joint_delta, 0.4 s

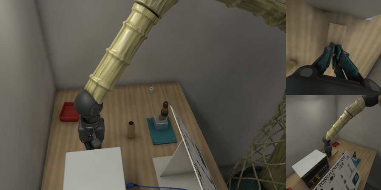R joints 115 21 11 75 -29 -43 -53, 880 -379 47, 1 0 -100, 87 -50 0, 7. Torso joints 750. Base. Camera 1077 176 785, -45 -63 -63, -83 56 4

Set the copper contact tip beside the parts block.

R495500500498500503500493 B500500500
